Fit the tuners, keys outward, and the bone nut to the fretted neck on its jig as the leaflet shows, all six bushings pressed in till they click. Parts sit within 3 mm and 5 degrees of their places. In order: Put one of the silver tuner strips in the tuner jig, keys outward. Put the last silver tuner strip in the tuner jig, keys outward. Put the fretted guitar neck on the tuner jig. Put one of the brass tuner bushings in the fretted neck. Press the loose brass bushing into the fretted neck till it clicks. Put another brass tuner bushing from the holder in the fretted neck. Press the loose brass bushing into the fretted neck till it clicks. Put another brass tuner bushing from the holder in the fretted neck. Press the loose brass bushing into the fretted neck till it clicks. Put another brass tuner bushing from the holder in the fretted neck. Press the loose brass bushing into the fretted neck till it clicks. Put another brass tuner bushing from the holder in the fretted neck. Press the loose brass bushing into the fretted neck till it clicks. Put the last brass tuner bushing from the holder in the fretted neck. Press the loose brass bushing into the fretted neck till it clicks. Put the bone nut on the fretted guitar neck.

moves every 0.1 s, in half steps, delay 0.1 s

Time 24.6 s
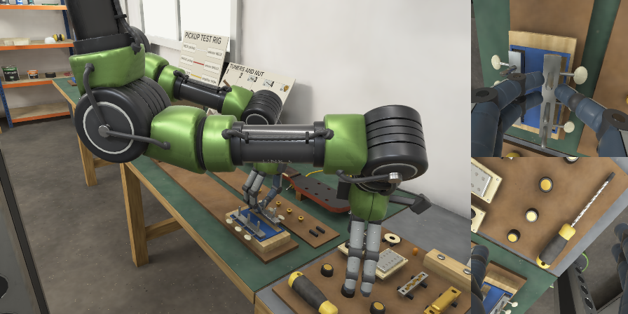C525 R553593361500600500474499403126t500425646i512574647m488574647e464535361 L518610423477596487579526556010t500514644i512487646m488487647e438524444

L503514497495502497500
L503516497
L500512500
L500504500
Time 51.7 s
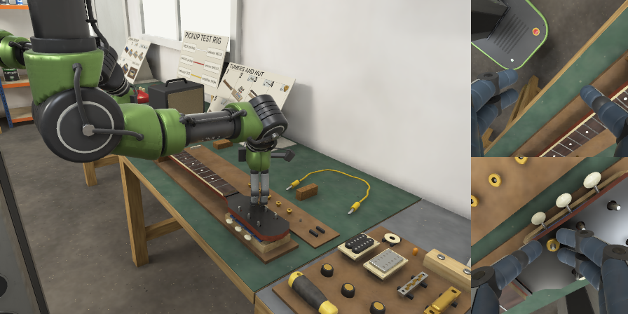C525 R517607427503600499508499400016t500483645i512516646m488516646e447536361 L429588469501600500535500594065t500542645i512459647m488459647e339517469

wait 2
R499498496500498502500t500504500i500496500m500496500
R498496492501498504500
R499498494t500504500i500496500m500496500
R499504496501500504500t500504500i500495500m500495500
R500508498t500504500
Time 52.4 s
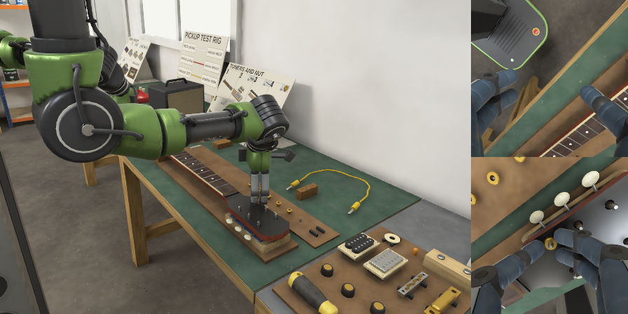C525 R517607426501600500508500400010t500486645i512513646m488513646e447536361 L429588469501600500535500594065t500542645i512459647m488459647e339517469

R500508500t500504500i500495500m500495500
R500506498t500499500i500495500m500495500
Ri500495500m500500501
Rt500501499i500499499m500499499
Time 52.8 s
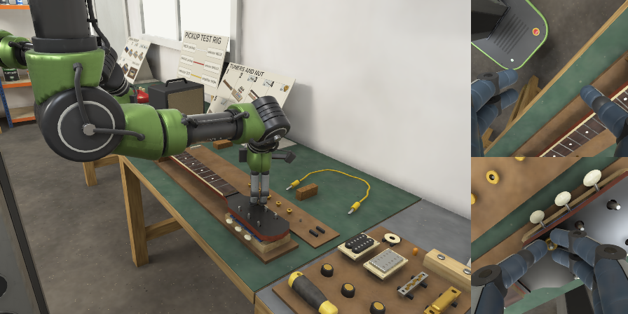C525 R517607426500600500508500400003t500489645i512509647m488509647e448536361 L428588469501600500535500594065t500542645i512459647m488459647e339517469

Rt500507498i500497498m500496498 L502500500
hold
R500502498t500504499i500498499m500498499
R500484498t500499500i500499500m500499500
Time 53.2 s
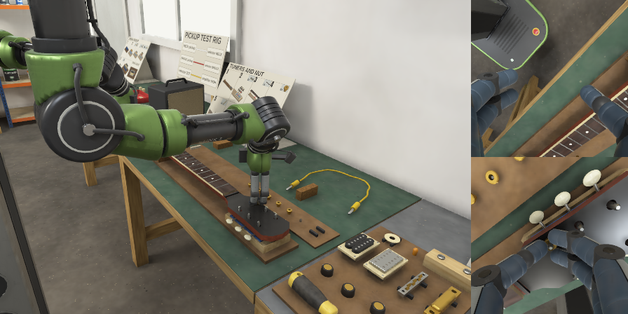C525 R517607426500600500508500400000t500490645i512507646m488507646e448536361 L428588469501600500535500594065t500542645i512459647m488459647e339518468

R504468499t500496501i500501501m500502501
R525462509t500495501i500503501m500504501
R552472519t500491501i500510501m500510501
R584492532t500494500m500509500
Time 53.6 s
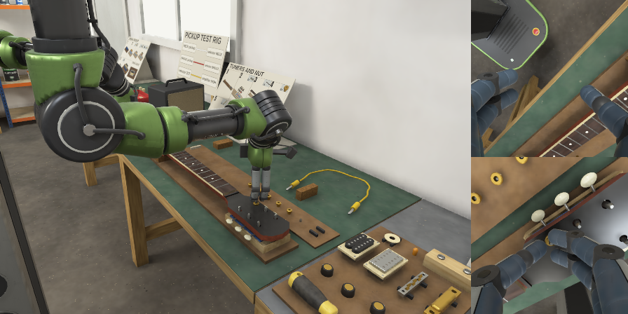C525 R518604427500600500508500400004t500488645i512508646m488508646e448536361 L429588469501600500535500594065t500542645i512459647m488459647e339518468

R601514538i500507500
R595542535t500499500
R574562528
R545564516i500501500
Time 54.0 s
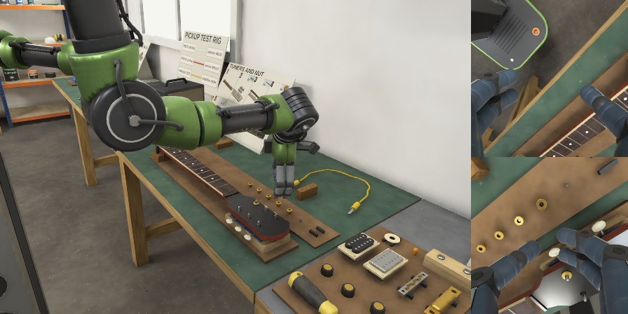C525 R533605433500600500508500400018t500482645i512517647m488517647e463535370 L429588469501600500535500594065t500542645i512459647m488459647e339518468

R523554509
R507532503
hold
hold
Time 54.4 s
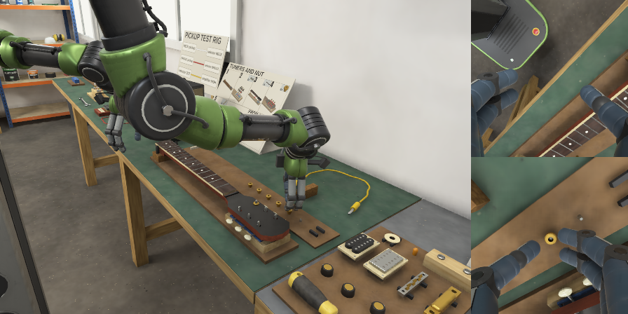C525 R539615435500600499508500400019t500481645i512517647m488517647e471533375 L429588469501600500535500594065t500542645i512459647m488459647e339517469

hold
hold
R498504500
R498510500
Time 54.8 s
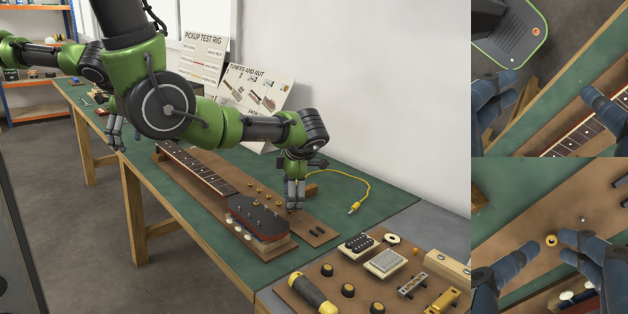C525 R540616435500600500508500400019t500481645i512517647m488517647e471533375 L429588469501600500535500594065t500542645i512459647m488459647e339518468

R498518500
R498522499500502498500
R498520499
R498514499
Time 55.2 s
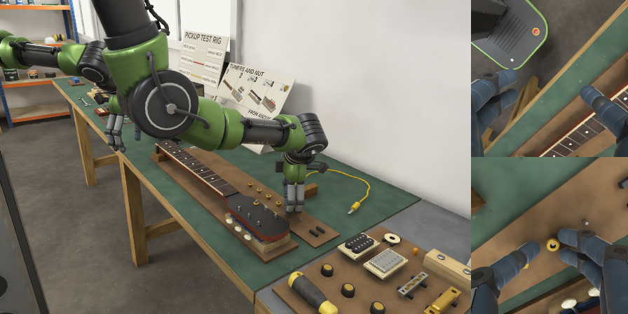C525 R539619435500600500508500400019t500481645i512517647m488517647e472533376 L429588469501600500535500594065t500542645i512459647m488459647e339518468

R500508498500500500500
R500504498
hold
hold
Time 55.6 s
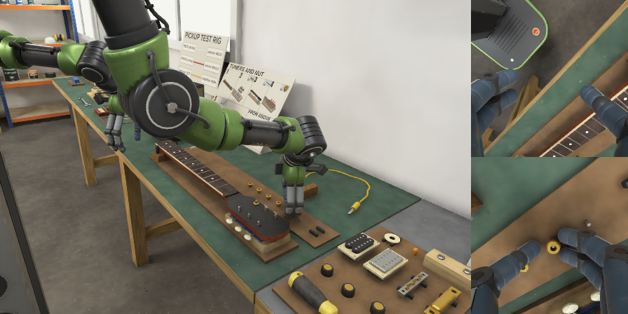C525 R539620435500600500508500400018t500482645i512518647m488517646e472533376 L429588469501600500535500594065t500542645i512459647m488459647e339517468

Rt500503500i500496500m500496500
Rt500504500i500495500m500495500
Rt500504500i500495500
Rt500504500i500495500m500496500
Rt500501500i500499500m500499500
hold
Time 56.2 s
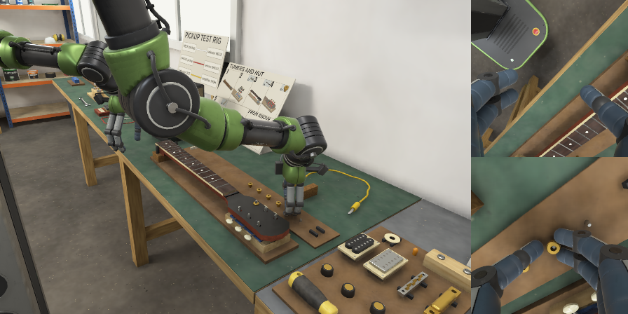C525 R539620436501600500508500400011t500485645i512513647m488514647e472533376 L429588469501600500535500594065t500542645i512459647m488459647e339518468

Rt500502499i500499499m500497499
hold
R498502499
R498490499
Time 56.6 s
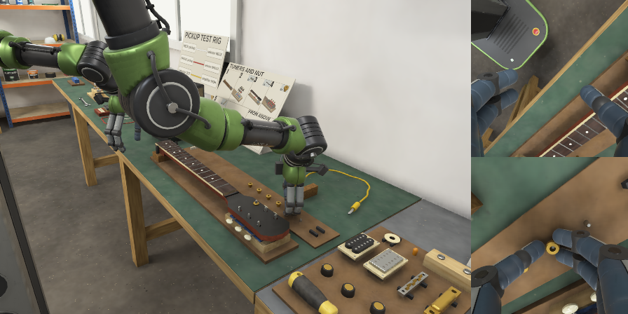C525 R539620435500600499508499400008t500487645i512512646m488513646e472533376 L429588469501600500535500594065t500542645i512459647m488459647e339518468

R498476499
R498450499i500499500m500499500
R493430496
R475418481
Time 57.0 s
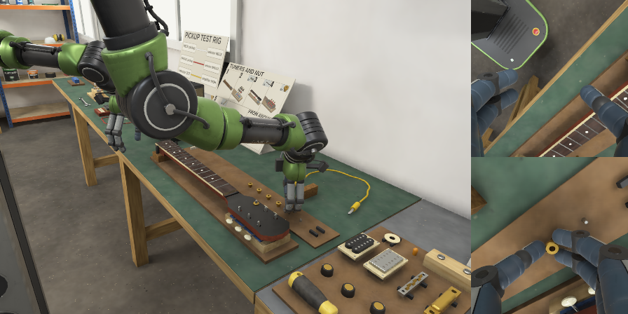C525 R539616435500600499508499400008t500487644i512512646m488512646e471533375 L429588469501600500535500594065t500542645i512459647m488459647e339518468

R454420462
R430446439
R418474425
R423494428
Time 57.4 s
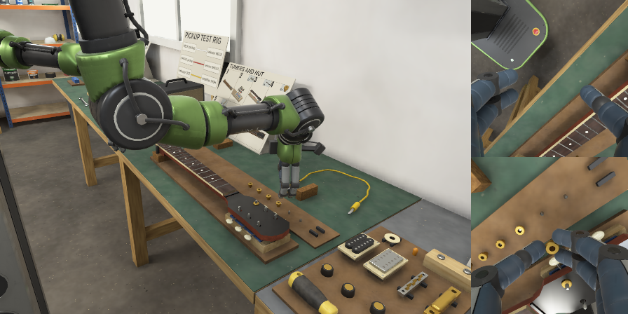C525 R533603430501600500508500400008t500487644i512511646m488512646e460535369 L429588469501600500535500594065t500542645i512459647m488459647e339517468

R441500442
R464502468
R484502485
hold
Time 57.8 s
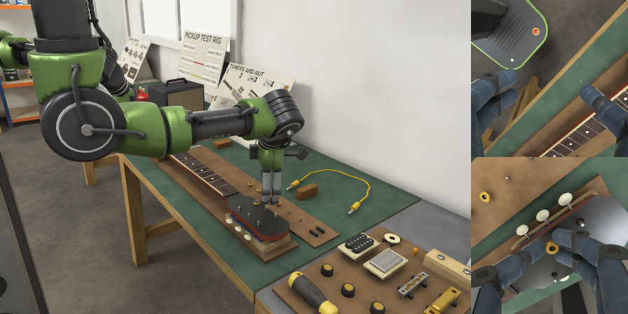C525 R522603420501600500508500400008t500487644i512511646m488512646e448536361 L428588469501600500535500594065t500542645i512459647m488459647e339518468

hold
hold
R501502498
R503502497498500500500
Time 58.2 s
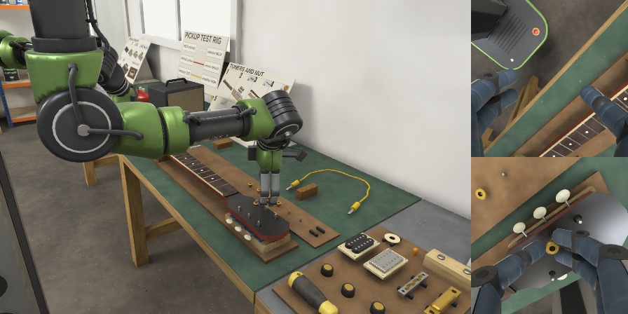C525 R521603420500600499508499400008t500487644i512511646m488512646e447536361 L429588469501600500535500594065t500542645i512459647m488459647e339518468

R503502497
hold
hold
hold
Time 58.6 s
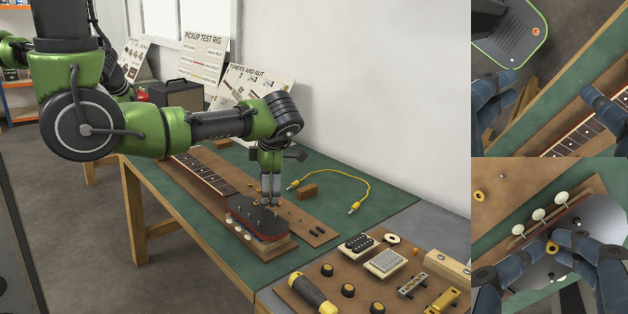C525 R522603419500600499508499400008t500487644i512511646m488512646e448536362 L429588469501600500535500594065t500542645i512459647m488459647e339518468

R500502498
R498504499500500498500
R500508498
R500510498
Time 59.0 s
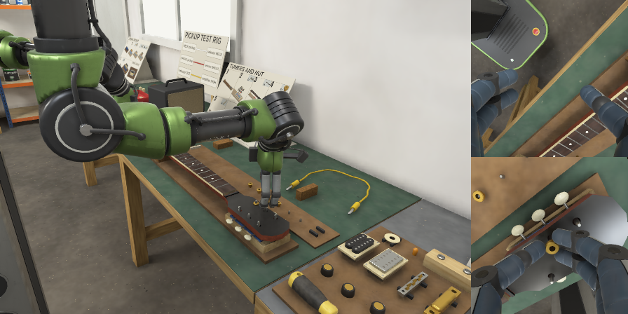C525 R522604419501600498508498400008t500487644i512511646m488512646e448536362 L429588469501600500535500594065t500542645i512459647m488459647e339518468

R500512498
R500512498
R500512498
R500508500
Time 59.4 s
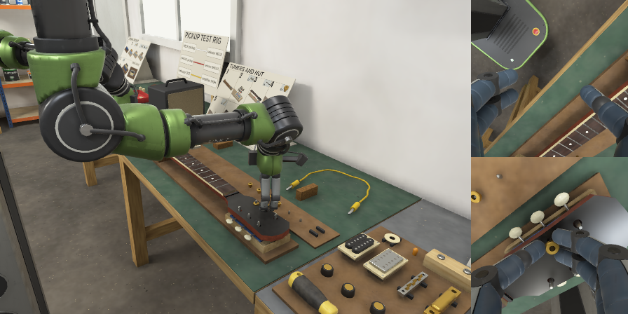C525 R522606419501600498508498400008t500487644i512511646m488512646e448536362 L429588469501600500535500594065t500542645i512459647m488459647e339518468

R500504500
hold
hold
hold
Rt500500501
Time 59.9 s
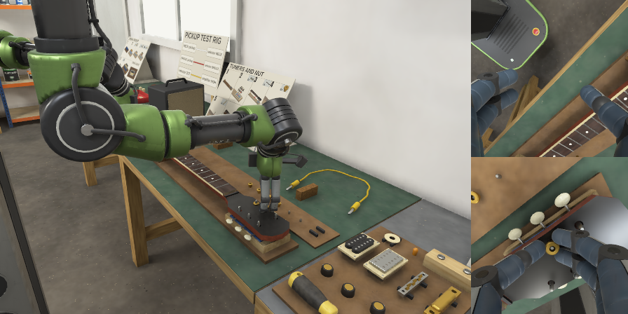C525 R522607419501600498508498400008t500487644i512511646m488512646e448536362 L429588469501600500535500594065t500542645i512459647m488459647e339518468

Rt500499500i500501500m500501500
Rt500498500i500503500m500503500
Rt500497499m500503500
Ri500503500
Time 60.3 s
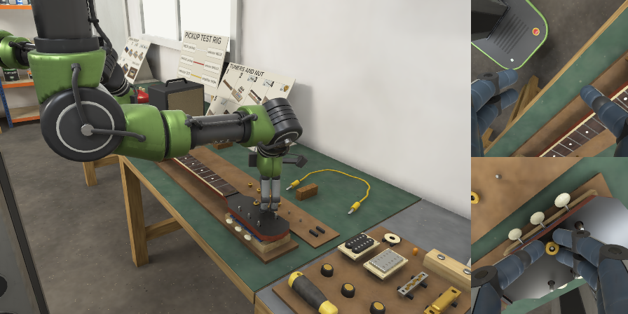C525 R522607419501600498508498400010t500486645i512513646m488514646e448536362 L429588469501600500535500594065t500542645i512459647m488459647e339518468

R500500498t500498500i500503500m500502500
hold
Rt500499501
Rt500499501m500501500
hold
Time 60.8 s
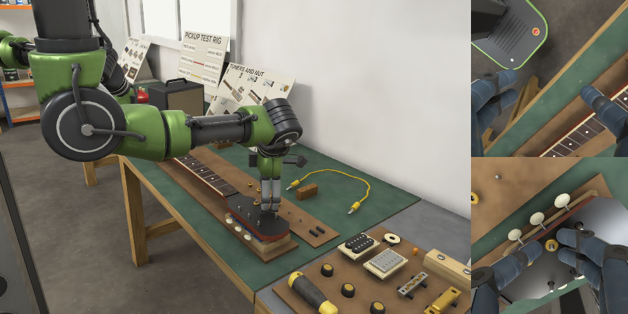C525 R522607419501600498508498400017t500483645i512516646m488516646e448536362 L429588469501600500535500594065t500542645i512459647m488459647e339518468

hold
R498498499500498502500t500505500i500496500m500495500
R497498497502498501500
R498500499t500505500
R498504499t500505500i500496500m500495500
R498508500t500505500i500496500m500495500
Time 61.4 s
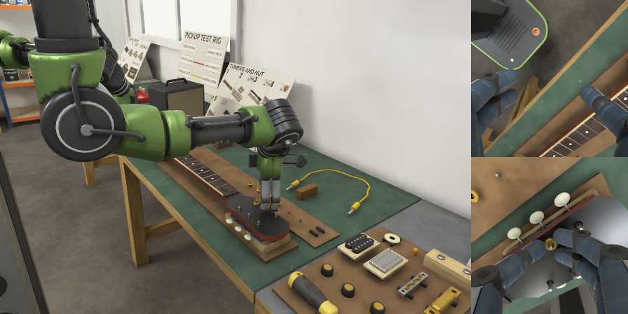C525 R522607419500600499508499400007t500488645i512512646m488512646e448536362 L429588469501600500535500594065t500542645i512459647m488459647e339518468

R500508500t500499500i500496500m500495500
Rt500499500i500496500m500500499
Ri500496500
Ri500496500m500501500
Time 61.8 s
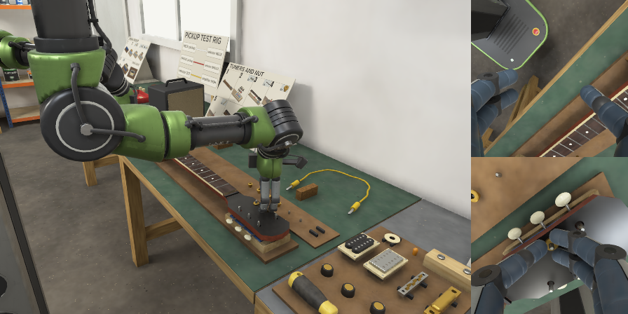C525 R522607419500600499509499400003t500489645i512508646m488510646e449536362 L428588469501600500535500594065t500542645i512459647m488459647e339517468

R500506498t500502500i500499500m500497500
Rt500505498i500498498m500494498
R500504498t500504499i500499499m500496499
R500486498t500501500i500499500m500500499
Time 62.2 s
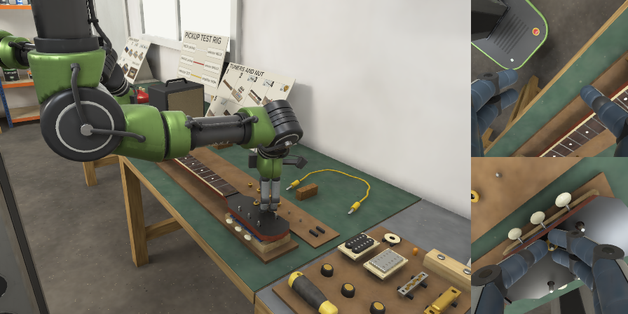C525 R522607419500600500509499400001t500490645i512507646m488509646e448536362 L428588469501600500535500594065t500542645i512459647m488459647e339518468

R501466504t500498501i500501501m500503501
R513462528t500496501i500503501m500504501
R526472556t500491500i500510500m500509500
R540490591i500510500m500507500
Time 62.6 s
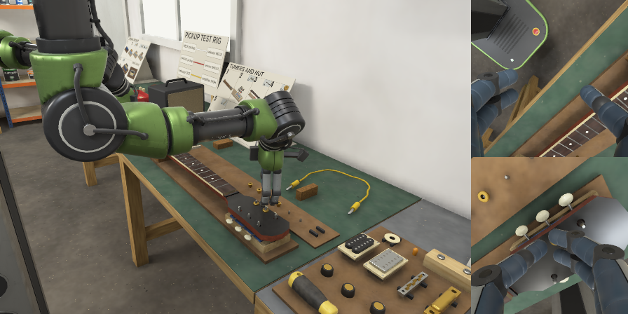C525 R523603422500600499508499400005t500488646i512509647m488511647e449536362 L429588469501600500535500594065t500542645i512459647m488459647e339518468

R547508612t500495500
R546538606
R536562582
R522570550
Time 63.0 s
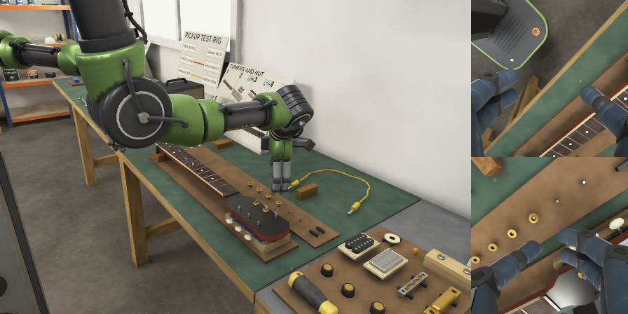C525 R531606439500600499509499400019t500482645i512517647m488517646e462535371 L429588469501600500535500594065t500542645i512459647m488459647e339518468

R512560524
R504538507
hold
hold
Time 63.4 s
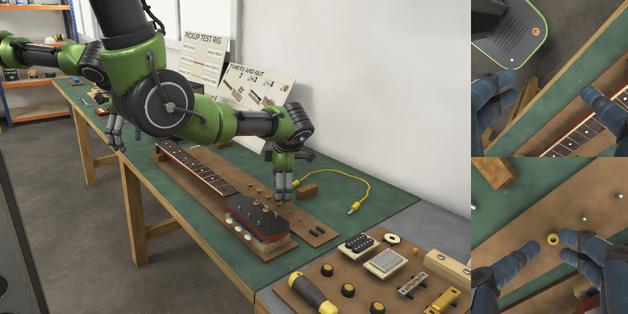C525 R533616444500600499508499400019t500482645i512518647m488517646e469533377 L429588469501600500535500594065t500542645i512459647m488459647e339517469

hold
hold
R499504496502502500500
R499510494
R499516494
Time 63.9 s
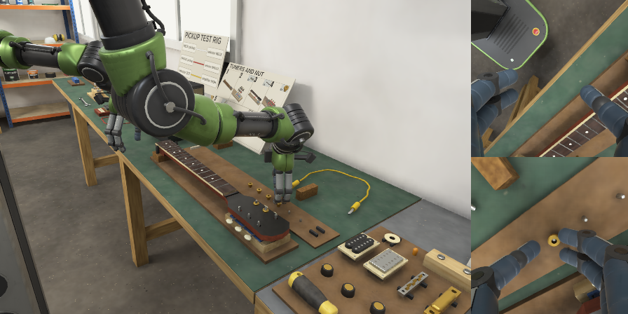C525 R533616444500600499508499400019t500482645i512518647m488517646e470533377 L429588469501600500535500594065t500542645i512459647m488459647e339518468

R499516494
R499514496
R497512497
hold
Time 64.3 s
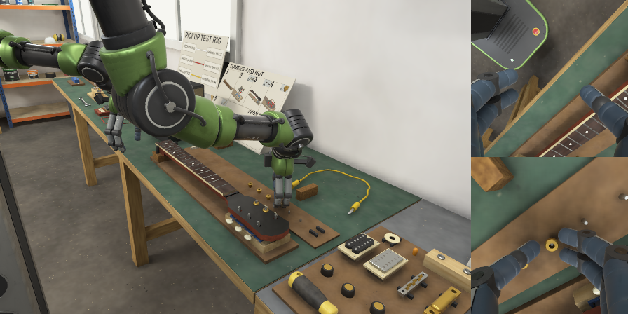C525 R533619444500600500508500400019t500482645i512518647m488517646e470533377 L429588469501600500535500594065t500542645i512459647m488459647e339518468

hold
hold
Rt500505500i500495500m500495500
hold
Rt500505500i500495500m500495500
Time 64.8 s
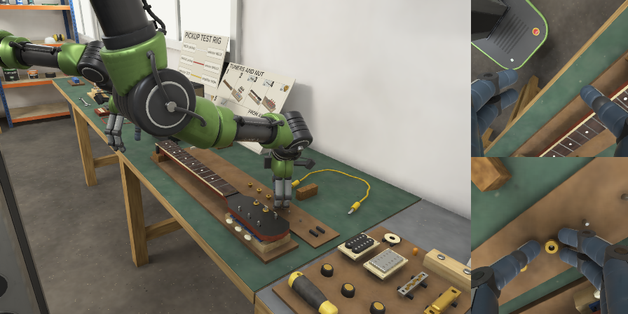C525 R533620444500600500508500400017t500483645i512517647m488517647e470533377 L429588469501600500535500594065t500542645i512459647m488459647e339518468

Rt500501500i500499500m500499500
Rt500502499i500498499m500499499
Rt500502499m500499499
hold
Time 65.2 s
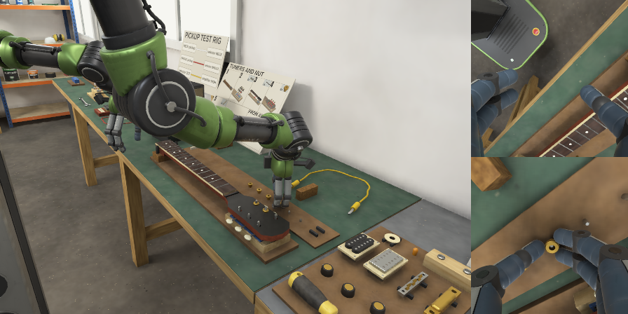C525 R533620444500600500508500400009t500487645i512513646m488513646e470533377 L429588469501600500535500594065t500542645i512459647m488459647e339518468

Rm500499500
R500492500i500499500
R500482500
R500464500
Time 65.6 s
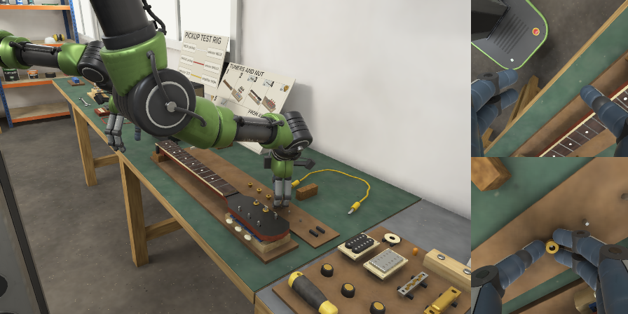C525 R533620444500600500508500400008t500487645i512512646m488512646e470533377 L429588469501600500535500594065t500542645i512459647m488459647e339518468

R500444498
R497430486
R494422466
R487434435
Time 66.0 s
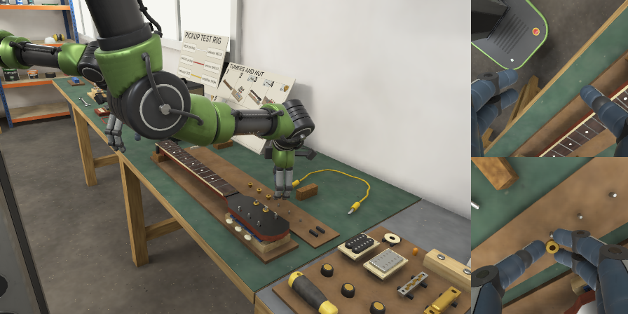C525 R533611443501600500508500400008t500487645i512512646m488512646e468534375 L429588469501600500535500594065t500542645i512459647m488459647e339518468

R479458404
R476482382
R477496378
R480502392498498500500
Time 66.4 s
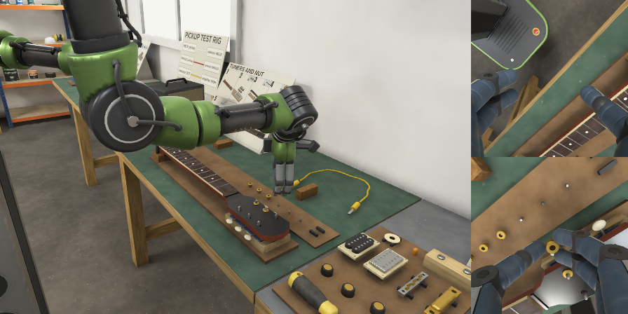C525 R531603429501600500508500400007t500487645i512512646m488512646e458536367 L429588469501600500535500594065t500542645i512459647m488459647e339518468

R484504413
R489504443
R493502471
hold
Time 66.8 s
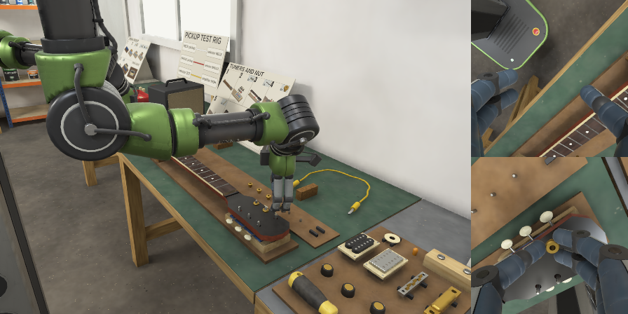C525 R528603413500600500508500400007t500487645i512512646m488512646e450536363 L429588469501600500535500594065t500542645i512459647m488459647e339518468

hold
hold
R498498499496500501500
R494498499494500499500
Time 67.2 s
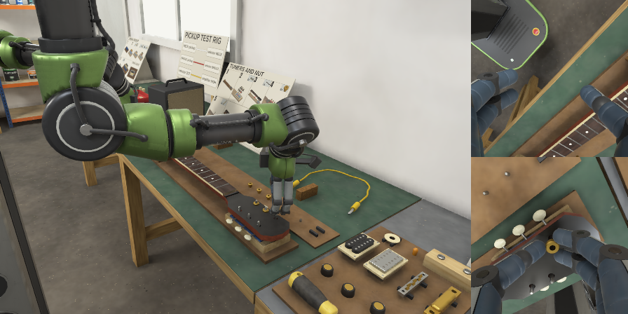C525 R527603412500600499508499400007t500487645i512512646m488512646e449536363 L429588469501600500535500594065t500542645i512459647m488459647e339518468

hold
hold
hold
R498504499498502500500
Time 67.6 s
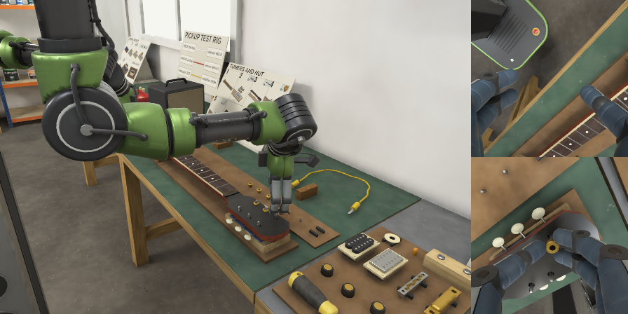C525 R527603412501600497508497400007t500487645i512512646m488512646e449536362 L429588469501600500535500594065t500542645i512459647m488459647e339518468

R495506497
R495510497498500499500
R498512499
R500514498
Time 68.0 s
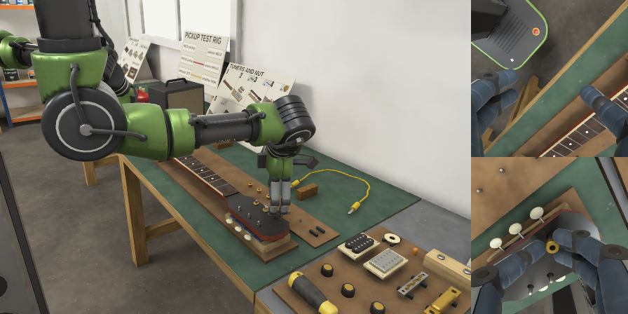C525 R526605412501600496508495400007t500487645i512512646m488512646e449536362 L429588469501600500535500594065t500542645i512459647m488459647e339518468

R500512498t500501500
R498510499
R498506499
hold
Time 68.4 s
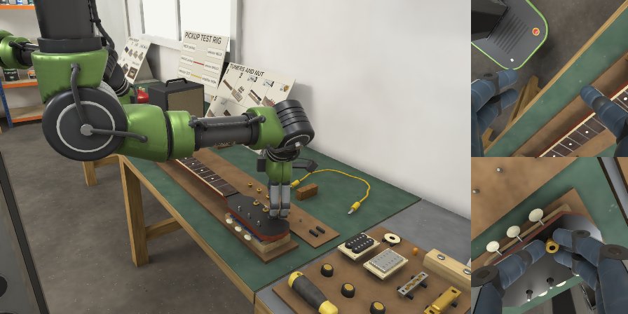C525 R526607412501600495508495400007t500487645i512512646m488511646e449536362 L429588469501600500535500594065t500542645i512459647m488459647e339518468

hold
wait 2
Rt500501500i500499500
Rt500498500i500502500m500502500
Rt500497500i500503500m500503500
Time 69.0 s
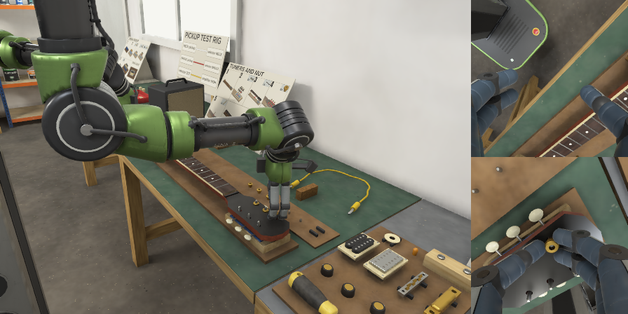C525 R526607412501600495508495400008t500487645i512512646m488511646e449536362 L429588469501600500535500594065t500542645i512459647m488459647e339518468

Rt500496500i500504500m500503500
R500500500
Rm500502500
Rt500499500
Rm500502500
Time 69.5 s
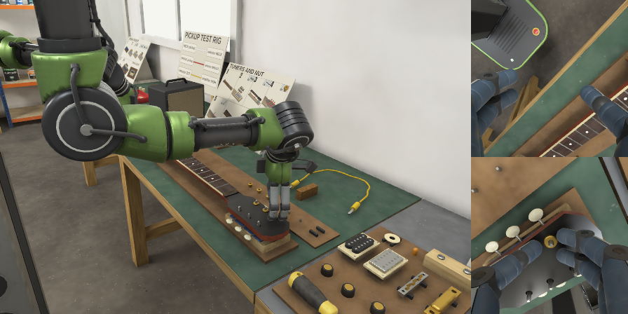C525 R526607412501600495508495400015t500483645i512516646m488515646e449536362 L429588469501600500535500594065t500542645i512459647m488459647e339518468

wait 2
R501498498504500501500t500504500i500495500m500497501
R505498495509500502500
R505502495t500504500m500496500
R501506498t500504500i500495500m500495500
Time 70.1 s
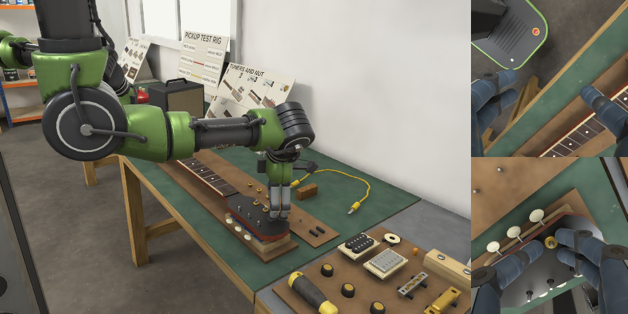C525 R526607412501600497508497400012t500485645i512513647m488515647e449536362 L429588469501600500535500594065t500542645i512459647m488459647e339518468

R500508500t500504500i500495500m500495500
Rt500499500i500495500m500495500
R500508498i500495500m500495500
Rt500502499i500499499m500498499
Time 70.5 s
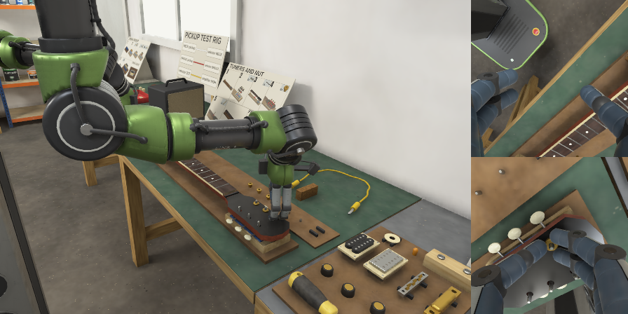C525 R527607412500600499508499400004t500488645i512509647m488510647e450536363 L428588469501600500535500594065t500542645i512459647m488459647e339517468

Rt500507498i500498499m500497499
hold
hold
R498486499t500503499m500498499
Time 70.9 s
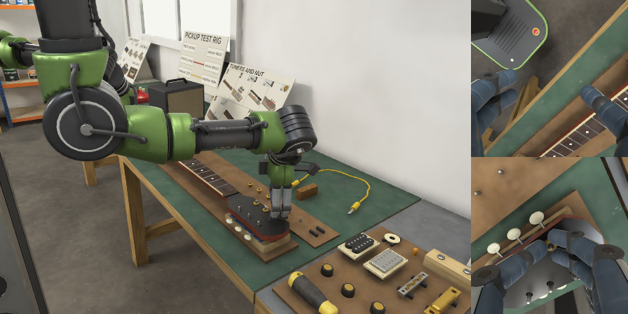C525 R527607411500600499508499400001t500490644i512507646m488509646e450536363 L428588469501600500535500594065t500542645i512459647m488459647e339518468

R499466504t500500499i500499500m500499500
R501460529t500497500i500501500m500501500
R500466562t500491501i500509500m500508500
R499484601i500511500m500509500
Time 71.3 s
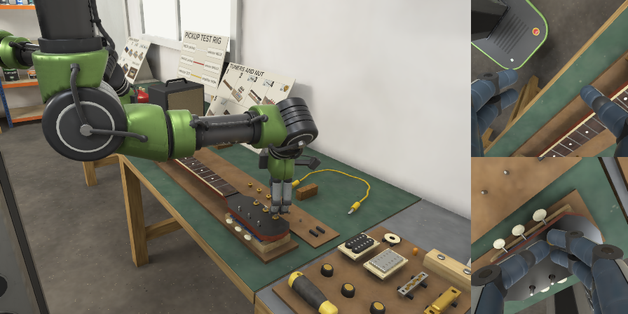C525 R527603413500600499508499400000t500491644i512506646m488508646e450536363 L429588469501600500535500594065t500542645i512459647m488459647e339518468

R498498630t500494501
R497514643t500497501i500505501m500504501
R499524642t500498501
R502544619
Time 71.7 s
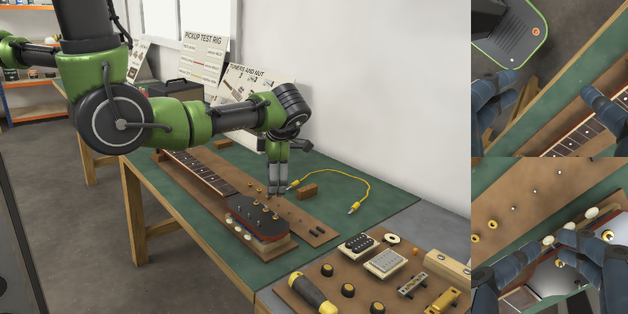C525 R527602433500600498508498400017t500483645i512517646m488516646e458536368 L429588469501600500535500594065t500542645i512459647m488459647e339518468

R503562590
R501566555
R501556529
R498534511
